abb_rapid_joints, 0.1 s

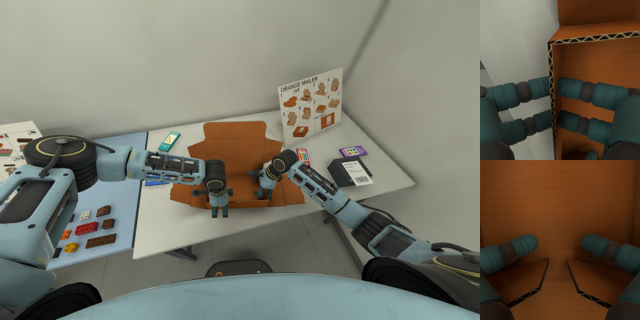R joints 21 29 -41 95 50 -79 39, 434 -105 6, 3 33 -94, 100 -4 1, 37, tips 19 -26 111, 19 26 111, -19 26 111, -19 -26 110. L joints 81 23 -115 105 75 -65 -96, 356 50 38, -4 0 -100, 100 -4 -4, 0, tips 19 3 105, 19 -10 106, -19 -10 105, -19 4 105. Torso joints 760. Base. Head -4 54. Camera 121 -5 652, 59 -4 -80, -7 -100 0
T_ROB_R: MoveAbsJ [21.1,29.2,-41.4,94.8,50.0,-79.2,38.9], vmax, fine, tool0;
T_ROB_R: g_MoveTo 36.5;
T_ROB_R: Set_thumb [18.6,-26.4,110.7];
T_ROB_R: Set_index [18.6,26.3,110.5];
T_ROB_R: Set_middle [-18.6,26.3,110.5];
T_ROB_R: Set_ring [-18.6,-26.2,110.4];
T_ROB_L: MoveAbsJ [80.5,23.4,-115.0,104.9,75.3,-65.0,-96.1], vmax, fine, tool0;
T_ROB_L: g_MoveTo 0.0;
T_ROB_L: Set_thumb [18.6,3.2,105.1];
T_ROB_L: Set_index [18.6,-10.5,106.1];
T_ROB_L: Set_middle [-18.6,-10.1,105.4];
T_ROB_L: Set_ring [-18.6,4.0,104.6];
Set_torso [760.2];
Set_base [0.0,0.0,0.0];
Set_head [-4.0,53.7];

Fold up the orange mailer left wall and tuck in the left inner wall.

T_ROB_R: MoveAbsJ [21.1,28.5,-41.1,92.4,51.2,-78.0,37.4], vmax, fine, tool0;
T_ROB_R: g_MoveTo 36.0;
T_ROB_R: Set_thumb [18.7,-26.6,111.1];
T_ROB_R: Set_index [18.6,30.8,110.0];
T_ROB_R: Set_middle [-18.6,34.9,113.1];
T_ROB_R: Set_ring [-18.6,-28.7,110.9];
T_ROB_L: MoveAbsJ [80.6,23.0,-115.4,104.7,75.4,-64.9,-96.2], vmax, fine, tool0;
T_ROB_L: g_MoveTo 3.3;
T_ROB_L: Set_thumb [18.6,7.2,105.1];
T_ROB_L: Set_index [18.6,-14.5,106.1];
T_ROB_L: Set_middle [-18.6,-14.1,105.4];
T_ROB_L: Set_ring [-18.6,8.0,104.6];
Set_base [-0.1,0.0,0.0];
